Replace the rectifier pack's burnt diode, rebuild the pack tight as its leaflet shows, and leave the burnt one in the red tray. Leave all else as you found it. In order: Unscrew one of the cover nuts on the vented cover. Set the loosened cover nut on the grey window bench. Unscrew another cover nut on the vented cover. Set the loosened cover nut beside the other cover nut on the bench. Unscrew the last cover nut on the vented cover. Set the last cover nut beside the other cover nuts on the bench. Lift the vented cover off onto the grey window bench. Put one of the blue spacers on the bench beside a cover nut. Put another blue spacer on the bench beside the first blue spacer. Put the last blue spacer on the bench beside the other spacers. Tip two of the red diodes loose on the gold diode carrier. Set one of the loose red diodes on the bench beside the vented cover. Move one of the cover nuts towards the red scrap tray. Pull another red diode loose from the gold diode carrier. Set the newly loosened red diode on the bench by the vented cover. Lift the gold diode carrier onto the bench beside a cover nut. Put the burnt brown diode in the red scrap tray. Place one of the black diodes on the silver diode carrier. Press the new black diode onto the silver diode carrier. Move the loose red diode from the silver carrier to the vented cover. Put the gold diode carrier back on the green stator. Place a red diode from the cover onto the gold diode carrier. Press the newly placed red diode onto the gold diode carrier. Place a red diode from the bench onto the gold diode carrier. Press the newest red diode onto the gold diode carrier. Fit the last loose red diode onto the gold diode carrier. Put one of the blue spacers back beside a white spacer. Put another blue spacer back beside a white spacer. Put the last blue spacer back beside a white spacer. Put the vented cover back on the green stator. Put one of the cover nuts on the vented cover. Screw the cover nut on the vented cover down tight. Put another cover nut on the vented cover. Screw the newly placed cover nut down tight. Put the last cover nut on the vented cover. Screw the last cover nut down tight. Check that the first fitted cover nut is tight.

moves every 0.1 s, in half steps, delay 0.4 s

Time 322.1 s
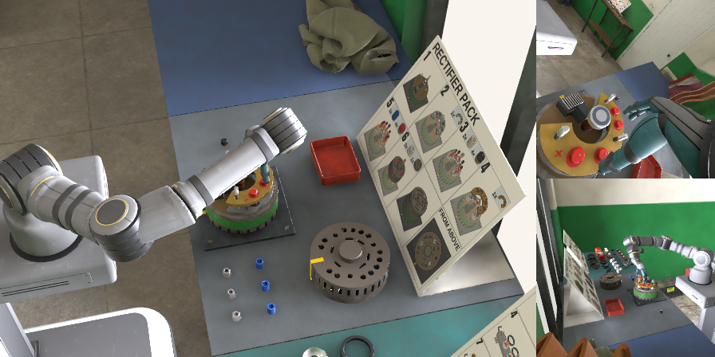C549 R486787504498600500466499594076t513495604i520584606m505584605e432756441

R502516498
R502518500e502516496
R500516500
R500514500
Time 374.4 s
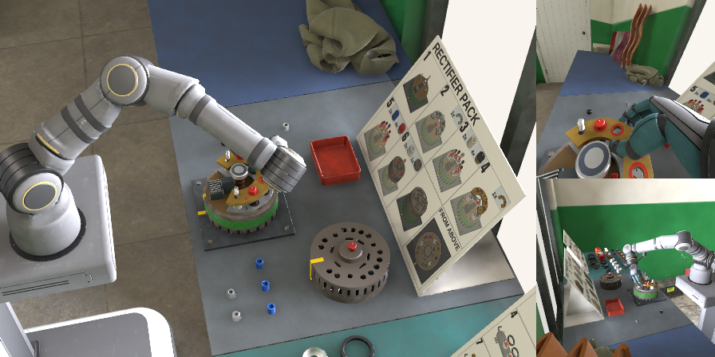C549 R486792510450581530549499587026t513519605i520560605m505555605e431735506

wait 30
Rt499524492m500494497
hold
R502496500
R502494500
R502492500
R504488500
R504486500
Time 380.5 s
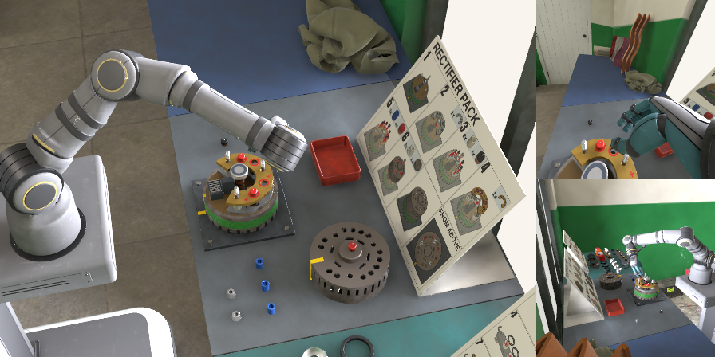C549 R486779510449581529549499587019t513524604i520555605m505556605e429730504

R481498510483500470500i500501500m500501500
R477498510480500466500t500499500
R477498510480500466500t500499500i500501500
R477498510480500466500
R477500508478500466500t500499500i500501500m500501500
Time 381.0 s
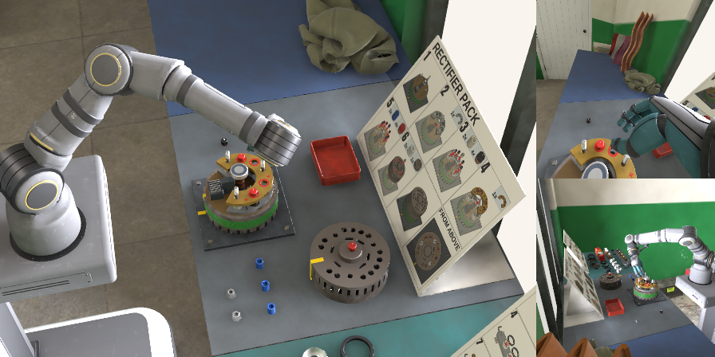C549 R485779511458587525549499587020t513523604i520555605m505556605e422726508

R477502510478500466500
R479506508481500468500
R484516506485500475500
R492528503492500485500
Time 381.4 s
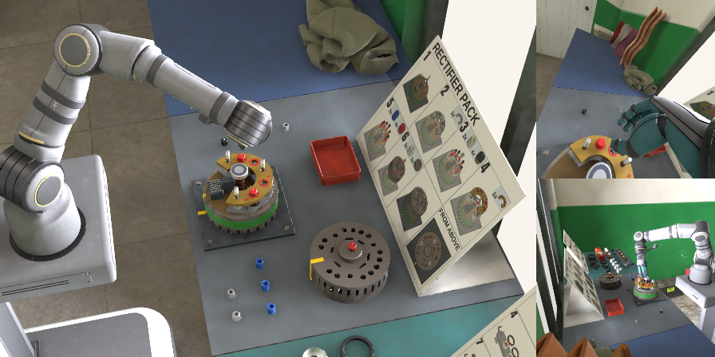C549 R482779512476596515549499587021t513522604i520556605m505556605e412721512

R498534500
R500536500
R500530500
R500522500
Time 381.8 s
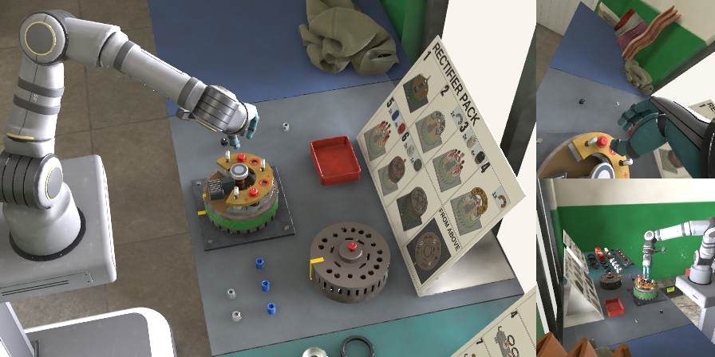C549 R478781513496600503549499587023t513522604i520557605m505557605e398717515

R502512500
hold
hold
hold
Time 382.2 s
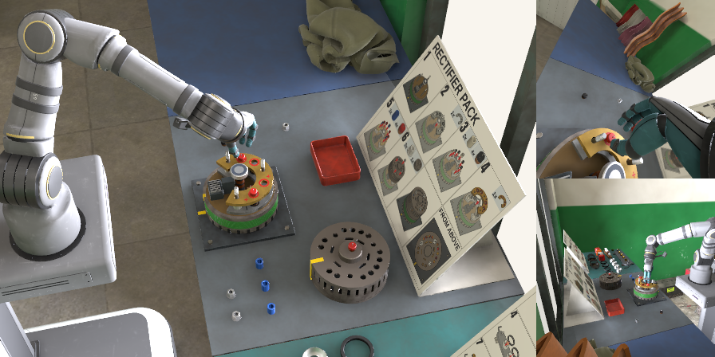C549 R478787514499600502549499587023t513522604i520557605m505557605e398717516

R502504496
R502510496
R502516496
R502516498
R502514500
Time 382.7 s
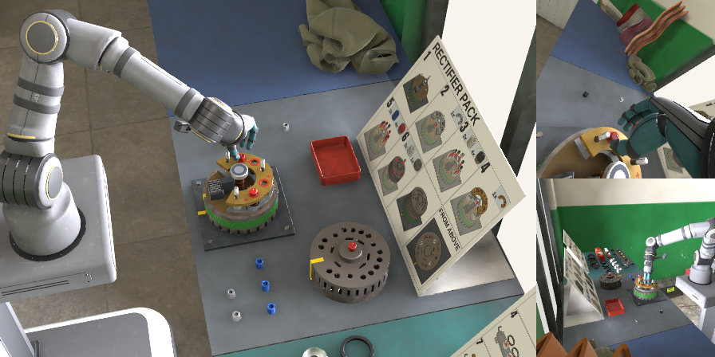C549 R478789514499600502549499587023t513522604i520557605m505557605e399717516

R502510498e503508508
R500506498
hold
Rt500499501
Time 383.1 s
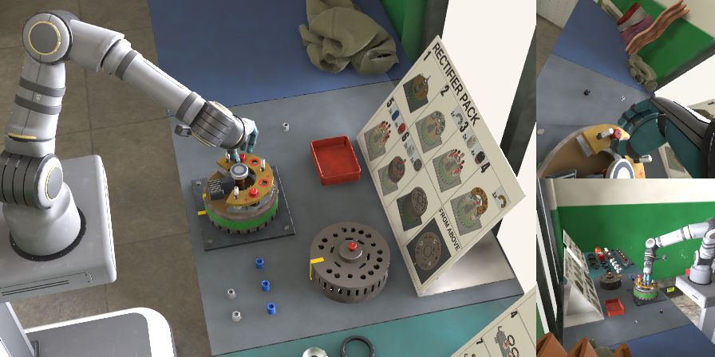C549 R478791513499600502549499587023t513522604i520557605m505557605e400718516

hold
Rm501500500
Rt500502500i500497500m500498500
Rt500505500i500495500m500495500
Ri500495500
Rt500505500i500494500m500495500
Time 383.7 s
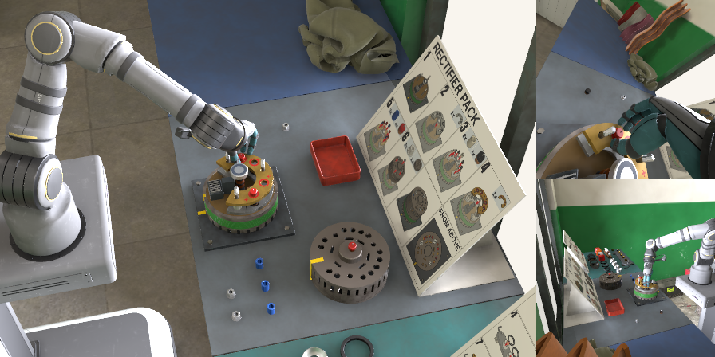C549 R478792513499600502549499587022t513522605i520557605m505557605e400719517

Rt500506500i500494500m500495500
Rt500506500m500495500
Rt500503499i499498499m500500499
Rt501507497i499496498m500499498
Rt501512495i498494497m500497497
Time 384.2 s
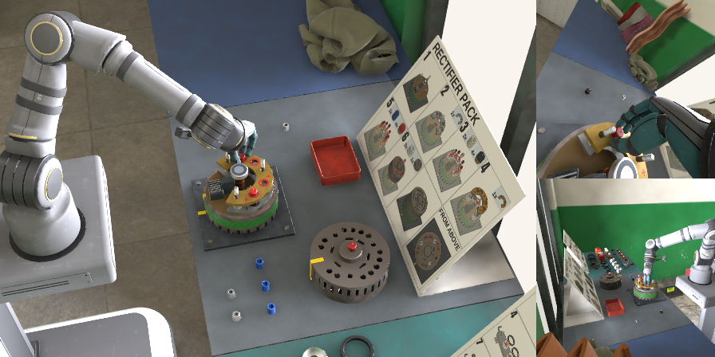C549 R478792513499600502549499587015t512525605i520552606m505552605e400719517

Rt502514495i499493497m500495498
Rt501512496
R502502500
hold
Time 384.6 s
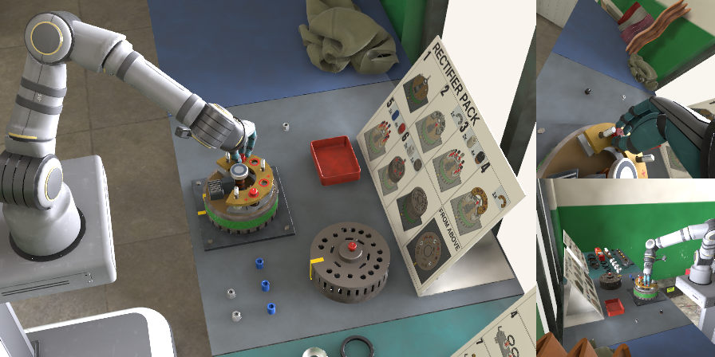C549 R478792513499600502549499587010t512527605i520550606m505550604e400719517

Ri498494498
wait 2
R502500500
R502498500
R500496500
R500492498
R500490498
R502490500
R502490500
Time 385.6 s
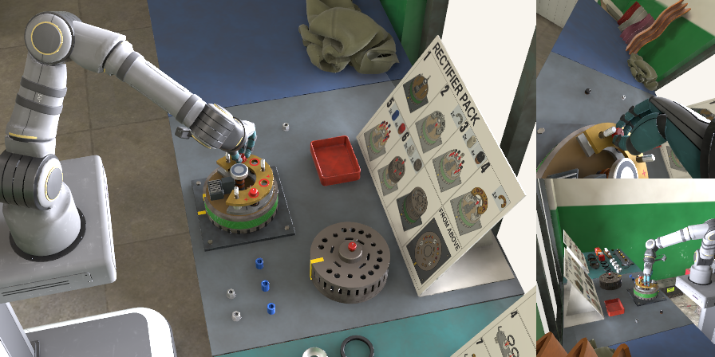C549 R478792513499600502549499587008t513529604i520549605m505549604e400719517

R500490500
R500492500
hold
hold
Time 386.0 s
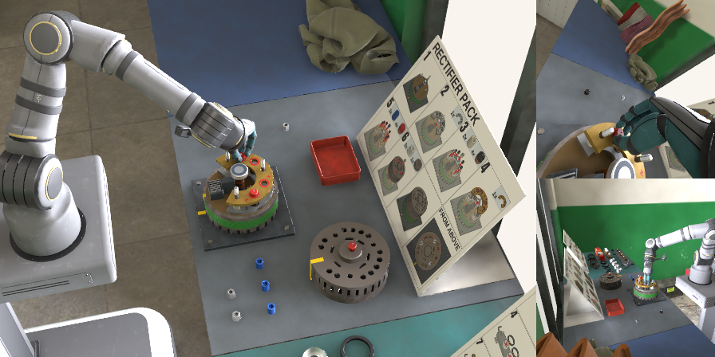C549 R478791513499600502549499587008t512529604i520549605m505549604e400719517

hold
R500496500
R500494500
hold
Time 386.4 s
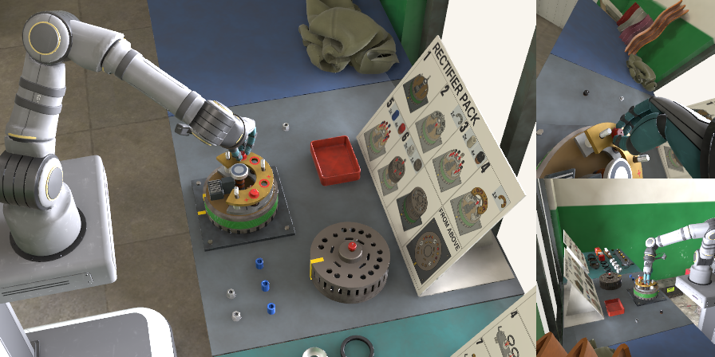C549 R478790513499600502549499587008t512528604i520549605m505549604e399718517

R500494500
R500494500
R500494500m499495497
R500494500
R498494500
hold
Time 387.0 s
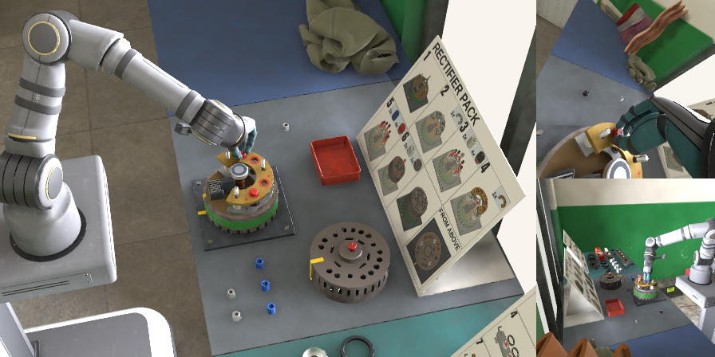C549 R478789513499600502549499587008t512528604i520549605m505549604e399718516

hold
R500498500
hold
hold
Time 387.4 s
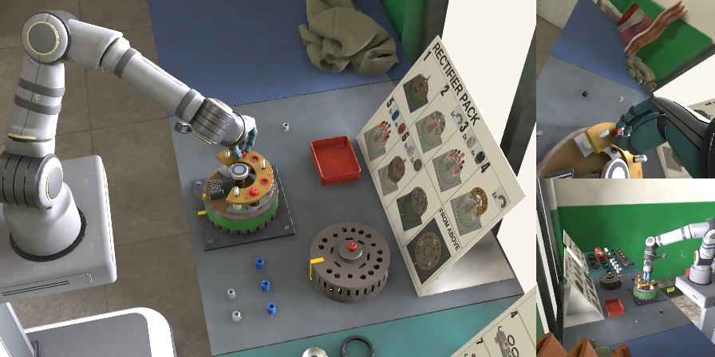C549 R478788513499600502549499587008t512528604i520549605m505548604e399718516

R500502500t502515495i499493498m500494497
R500504500t502516494
R500506500t502517494i499492498m500493497
R500508500i499492497
R500510498
R500510498
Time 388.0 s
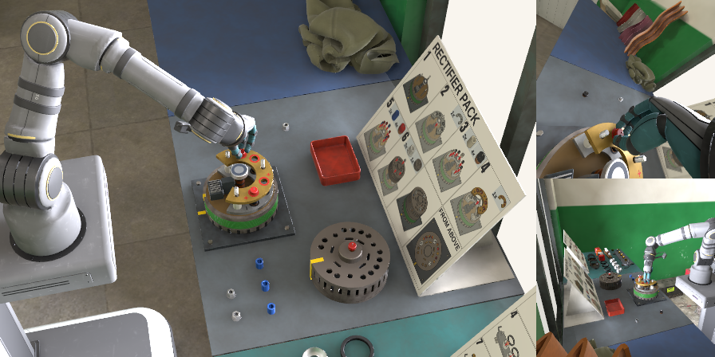C549 R478788513499600502549499587008t512528604i520549605m504548604e399718516

R500508500
hold
R502502500500492500500
R502500498500484500500
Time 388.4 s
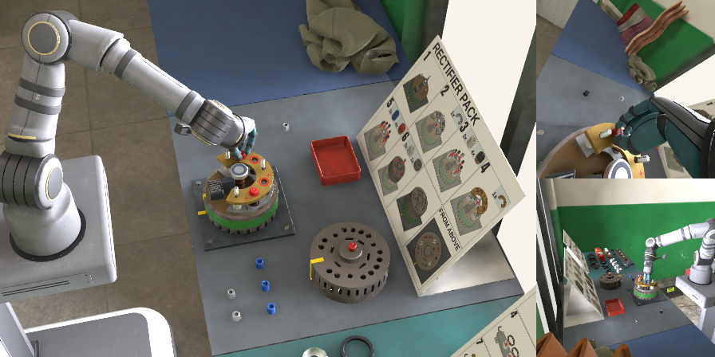C549 R478790513499600502549499587007t512529604i521548605m505548604e399718516

R502500498500476500500
R500498500500470500500
R502498500500468500500
R502496500500468500500
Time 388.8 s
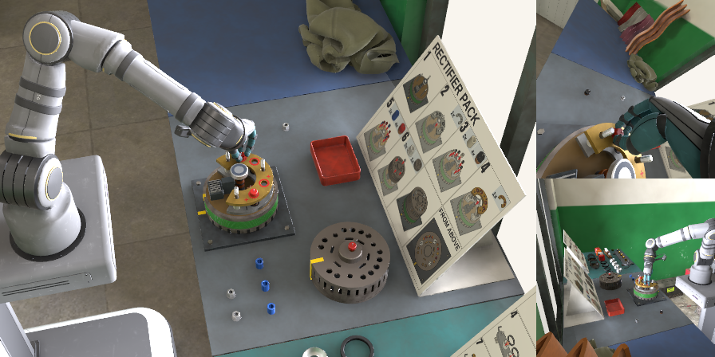C549 R478791513499600502548499588007t512529604i521548605m505548604e400718516

R500496500500470500500
R500496500500472500500t499516494
R500496500500474500500t499515495m500495498
R500494500500478500500t499516494m500495497
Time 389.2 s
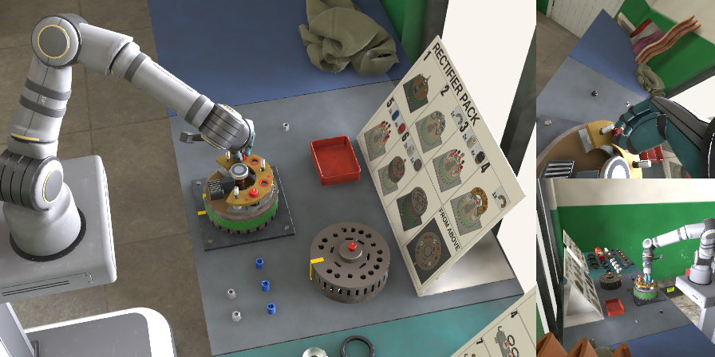C549 R478791513499600501532499595007t513529604i521549605m504548604e404719515

R500496500500486500500
hold
hold
Rt497516494
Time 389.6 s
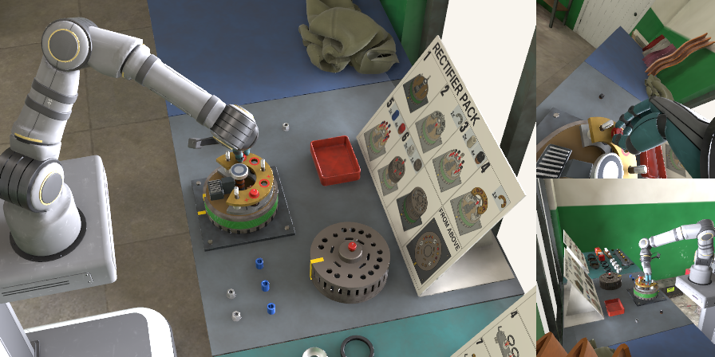C549 R478791513499600501512499599006t514529604i521549605m504546604e409720513

hold
hold
R500500500
R500504500
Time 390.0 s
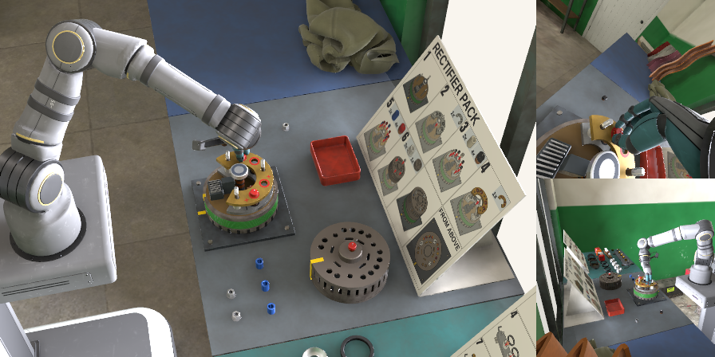C549 R478790513499600501508499600006t514529604i521549605m504546603e410720513

R500506500
R500508500
R500508500
R500506500
Rt496516494
hold
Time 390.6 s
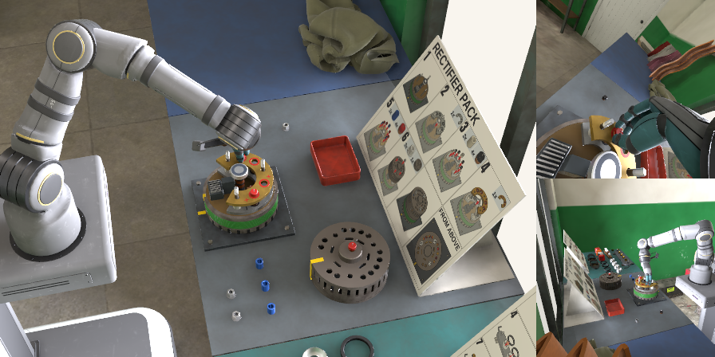C549 R478791513499600501508499600006t514529604i521549605m504547603e410721513

hold
Rt498508498i499496499m500497499
Rt501500500i500499500m500499500
Rt501499500i500501500m500501500
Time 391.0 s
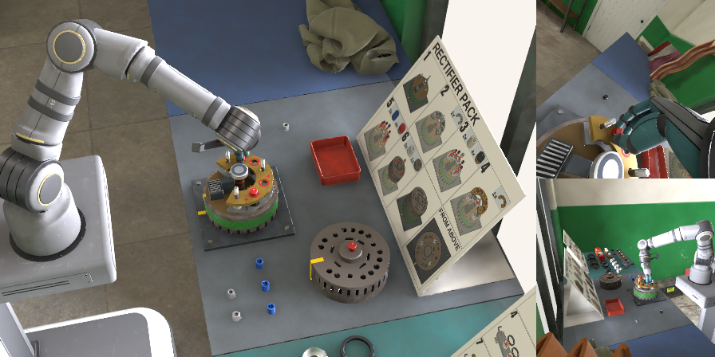C549 R478792514499600501508499600006t514529604i521549605m504547603e410721514

Rt501498500i500502500m500502500
Rt500498500i500503500m500503500
Rt500497500i500503500m500504500
Rt500496500i500504500m500504500
Rt500496500i500504500m500502500
Rt500496500i500504500
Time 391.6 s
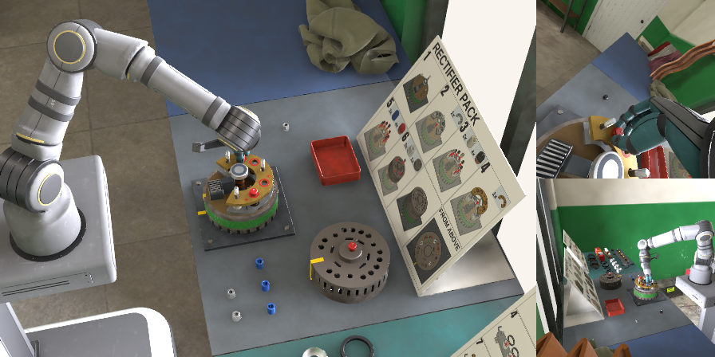C549 R478792514499600501508499600010t514527604i521551605m504548603e410721514

hold
Rt500497500i501500500
Rt500499500i500499500
Ri499500500m501502501
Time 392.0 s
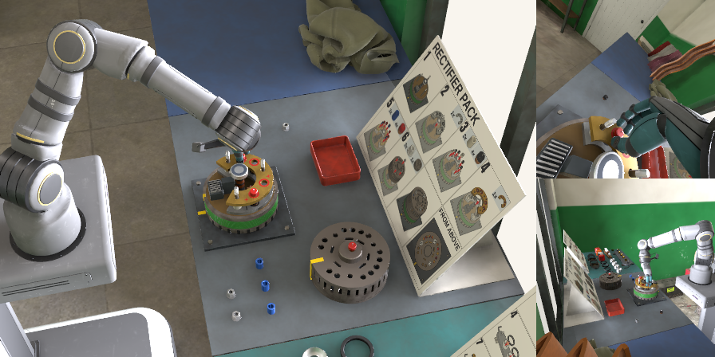C549 R478792514499600501508499600016t514525604i521555605m504552603e410721514

Rt500501500i499500500
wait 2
R502494498
R502488498
R502478498t499500500m500501501
R502468496500498500500m500502501
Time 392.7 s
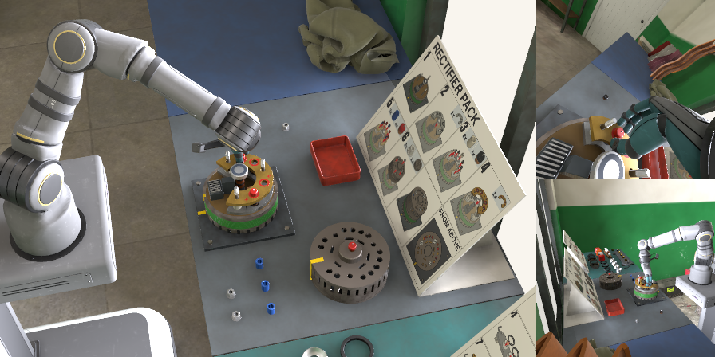C549 R478792514499600501508499600019t514523604i521556605m505553604e410721514

R510460475500488500500
R517460452500480500500
R523472429500472500500i499500500
R524488419500470500500
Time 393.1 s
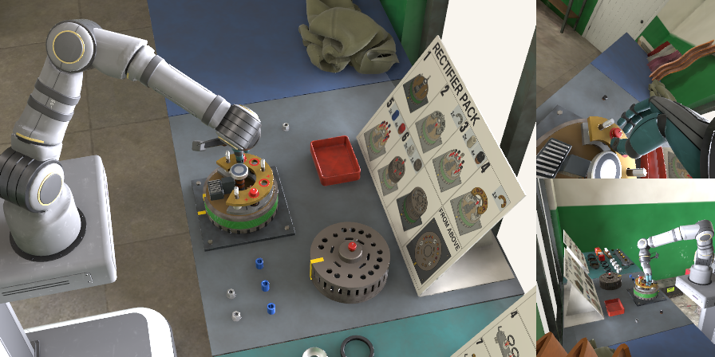C549 R478790514499600501508499600019t513523604i521556605m505554605e409720513

R522500417500470500500
R519506426500474500500
R512514444500480500500
R509522465500486500500
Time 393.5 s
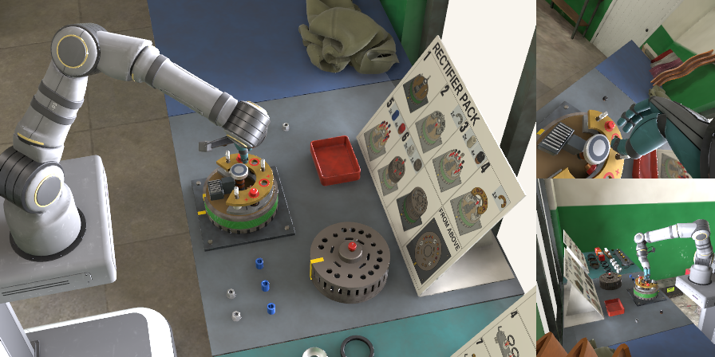C549 R480784506499600501497499600020t513523604i520556605m505555605e414721510

R504526481500492500500
R501522492
R502514496
hold
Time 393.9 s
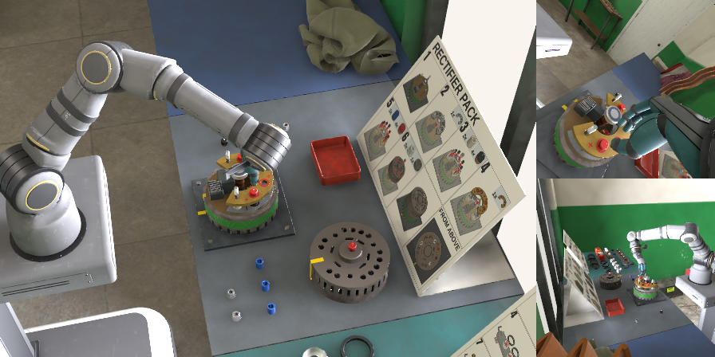C549 R484784493499600501480499598020t513523604i520556605m505555605e424725504

hold
R500498500
hold
hold
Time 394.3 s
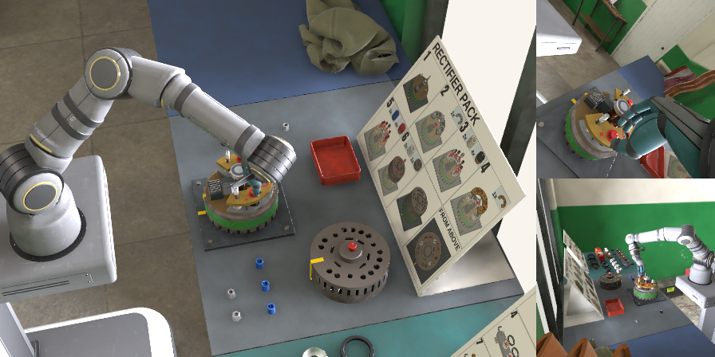C549 R484789491499600501476499597020t513523604i520556605m505555605e427728503

hold
R500506500
R498512502
R498516502
R500514502
R500514500
R500512500
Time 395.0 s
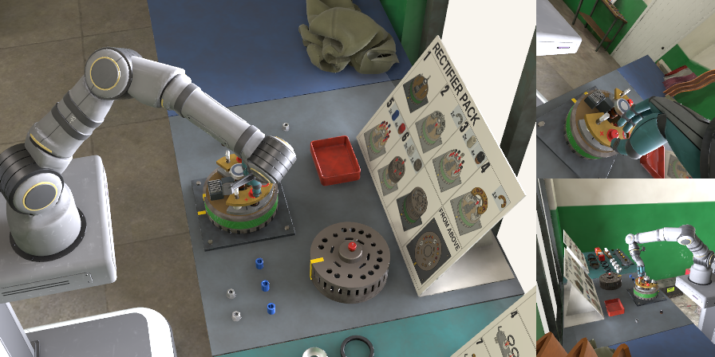C549 R484789491499600500476499597020t513523604i520556605m505555605e427728503

R500508500
hold
Ri501502501
hold
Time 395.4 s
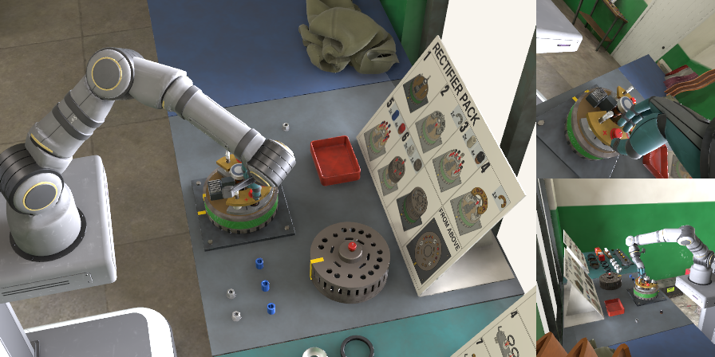C549 R484792491499600500476499597020t513523604i520555605m505555605e427728503

Rm500501501
Rt500502500i501499500m500498500
Rt500504500i500496500m500496500
Rm500495500
Rt500499500i500496500m500495500
Ri500495500m500495500
Rt500501500i500499500m501500500
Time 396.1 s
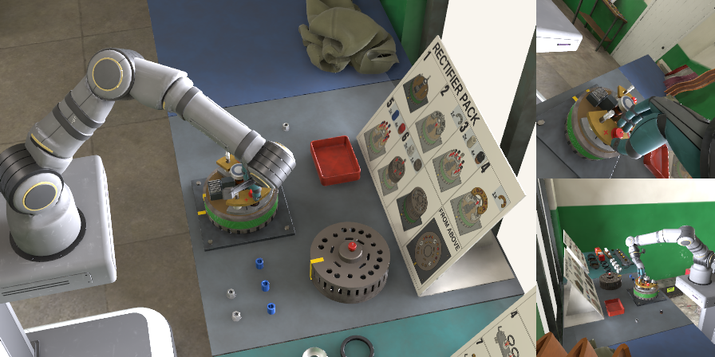C549 R484792491499600501477499597018t513524604i520554605m505554605e427729503

Rt501509499i499497499m500498499
Rt501510498i499497499m500498499
Rt501510498m499497499
Rt501510497i500496498m500496498
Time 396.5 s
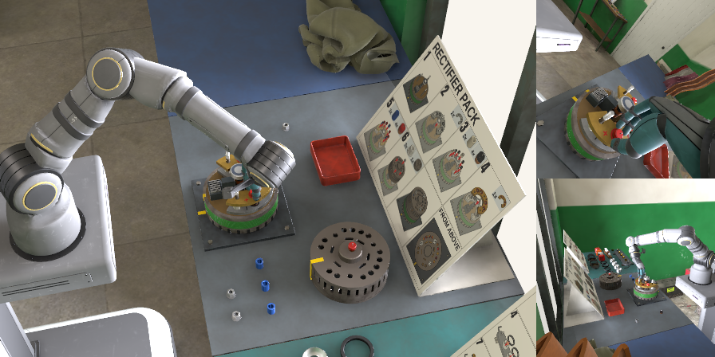C549 R484792491499600501476499597014t513523604i520550605m505548605e427729503

Rt501511497i500495498m500496498
Rt501512496i499494498m500495498
Rt501512496
Rt501513496
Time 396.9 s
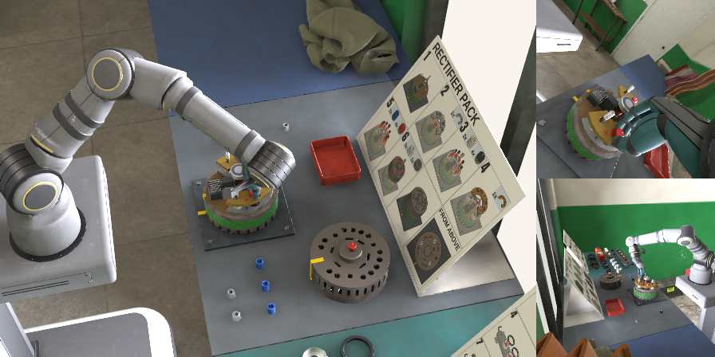C549 R484792491499600501477499597009t513527604i520549605m505548605e427729503

R502502500t502514495i499494498m499494497
R502500500t502515495i499493498
R502496500t502516495m499493497
R500494500t502517494i498491497
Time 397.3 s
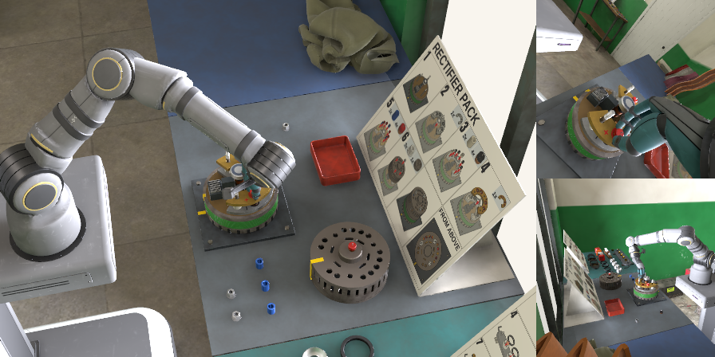C549 R484792491499600500476499597008t513527604i520548605m505547604e427729503

R500492500t502518493i498490496m500493496
R500492500t502519493i498489496m500492496
R500490500
R500490500
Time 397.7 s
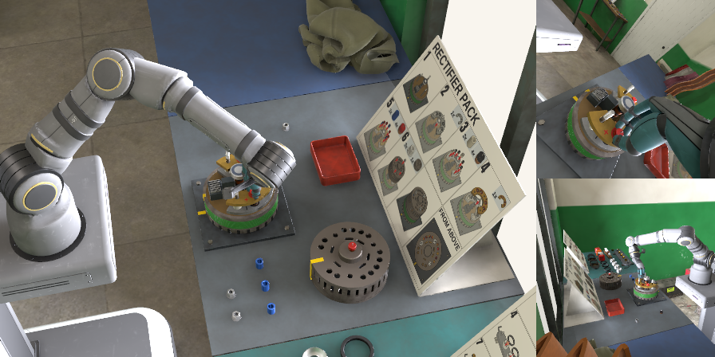C549 R484792491499600500476499597007t513528604i520549605m504547604e427729503

R500490500
Ri497488495
hold
hold
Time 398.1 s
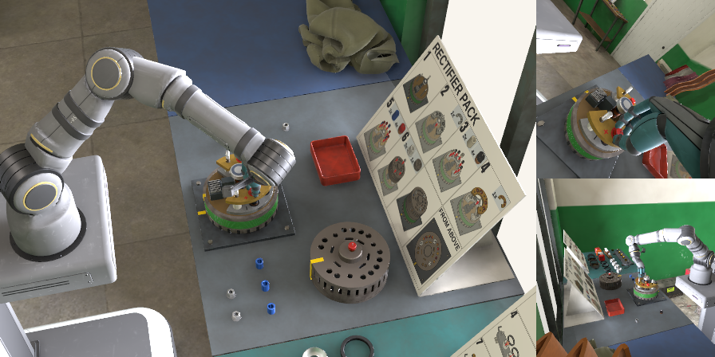C549 R484790491499600500476499597006t513529604i521548605m505546604e427728503

R500498498504500502500
R500498498508500501500
R502498498512500503500
R502498498514500503500
R502498496517500504500
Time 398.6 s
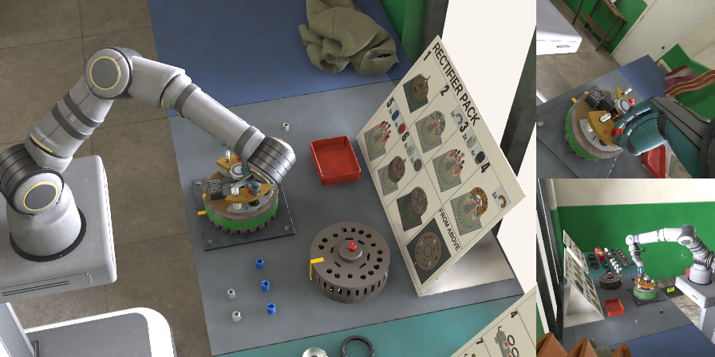C549 R484790491499600500477499597006t513529604i521548605m504546604e427728503

R500498498517500504500
R500498498515500505500
R500500498512500503500i496487495
hold
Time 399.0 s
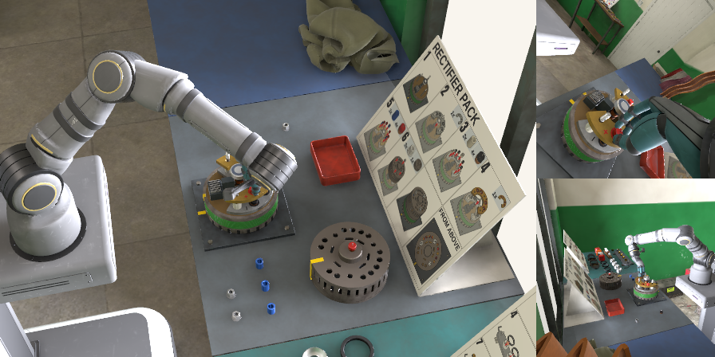C549 R484790491497600507477493597005t513529604i522548605m504546604e428729501

hold
hold
hold
hold
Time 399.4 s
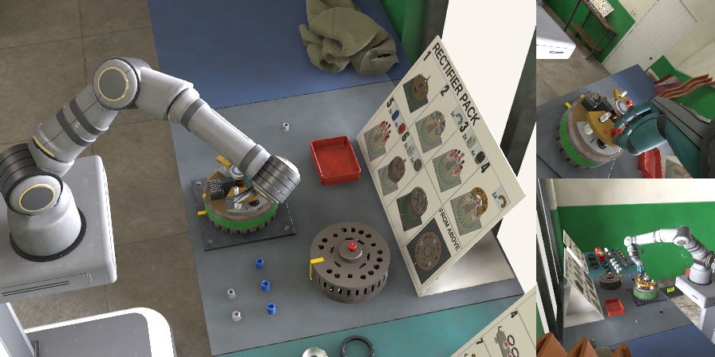C549 R484789491495599515477484596005t513529604i521548605m504546604e430730498

Ri496486494m500493497
hold
hold
hold
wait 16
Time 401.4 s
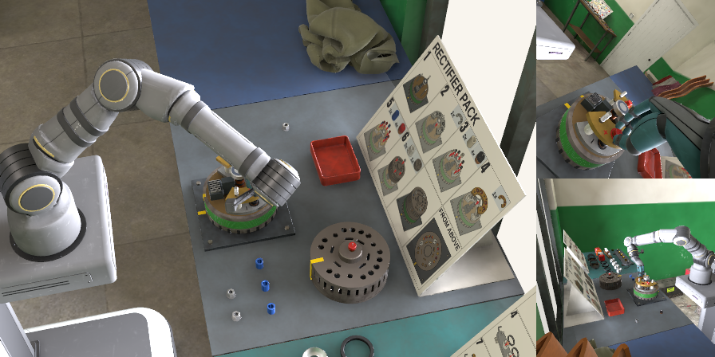C549 R484790491495598517477483596006t512529604i520549606m504546605e431730498

Ri497485493
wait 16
Rt501518493m501494497
hold
hold
Rt500512496i499488495m500498499
hold
hold
Rm500497498
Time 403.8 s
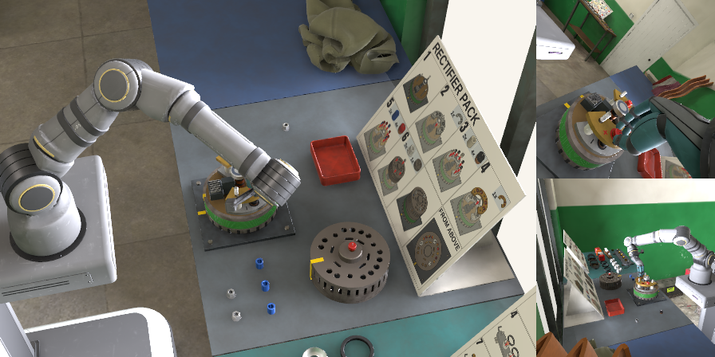C549 R484790491495598517477483596006t513529604i519549606m505546605e431730498

hold
hold
hold
Rt500514495i497488494m500496498
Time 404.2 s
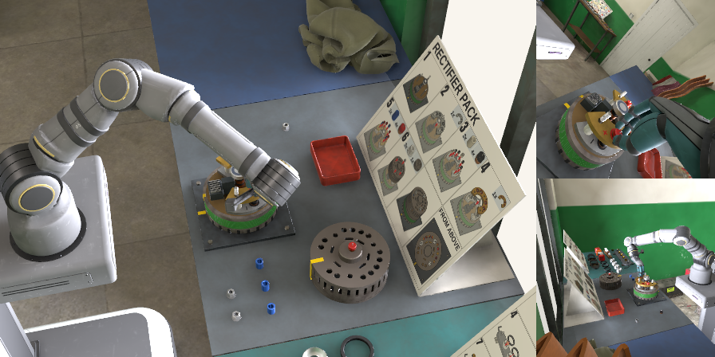C549 R484790491495598517477483596006t512528604i520549605m505546605e431730498

Rt501514495
Ri497487494
Rt501515495m499495498
hold
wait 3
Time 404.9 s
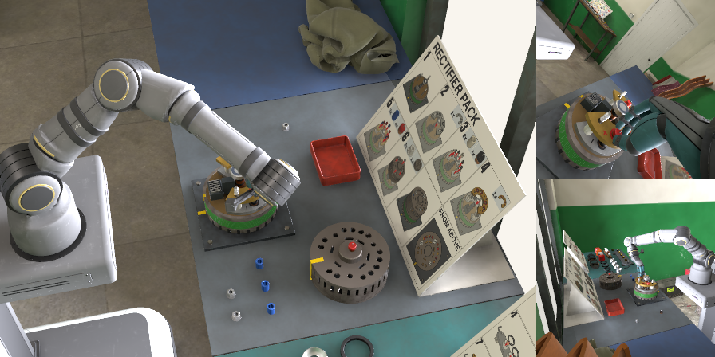C549 R484790491495598517477483596007t512528604i520549605m506546605e431730498

Rt502516494m500495497
hold
Rt502517494i497486494
Rm500494497
hold
Rt502518494
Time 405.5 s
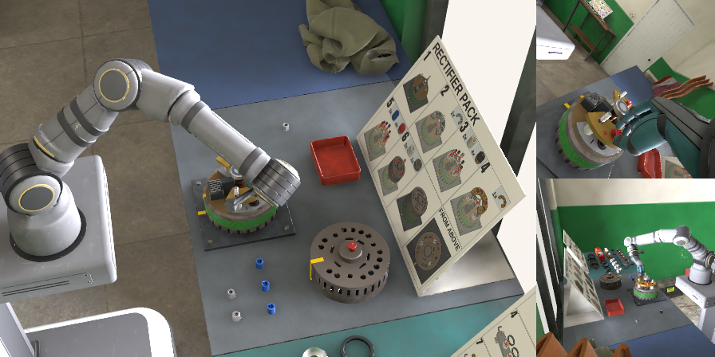C549 R484790491495598517477483596006t512528604i520549605m505546605e431730498

Rt501512496i500489496m500497499
hold
Rt501513496m500496499
Rt501514495i498490496m500497499
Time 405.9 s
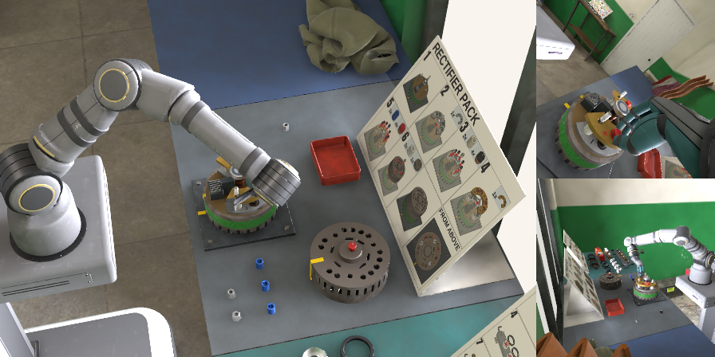C549 R484790491495598517477483596007t512528604i518549605m505546605e431730498

Rt502515495i498489495m500497498
Rt502516494i498488495m500496498
Rt503516494i498487494m500495497
Rt503515494i499494498m499494497
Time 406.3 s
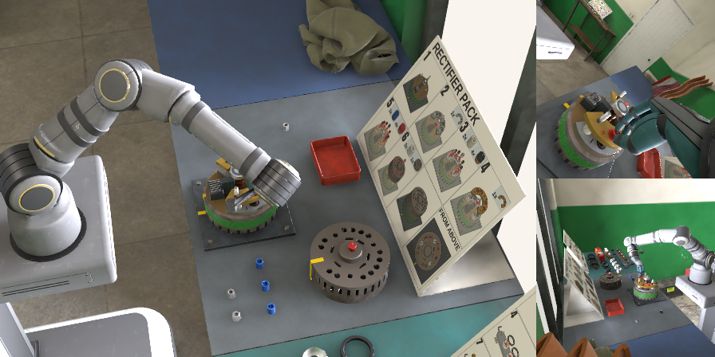C549 R484789491495598517477482596002t512530604i520546604m505544604e431730498

Rt502509496i499499500m499495497
R500498500496500498500t502507497i499500501m499496498
R500498502488500497500t501498500i500505501m500503500
R500498504479500496500t500491503i501510502m500508502
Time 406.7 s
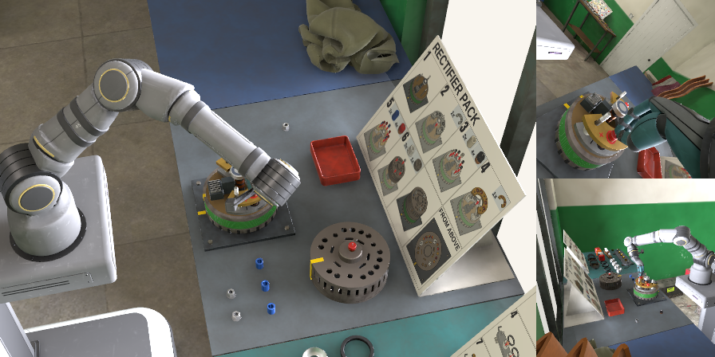C549 R484789491495598517477482596000t513538602i519539602m506543604e431730498

R500498504475500494500t500485503i502514502m500512502
R500498502477500494500i501511501m500510501
hold
hold
hold
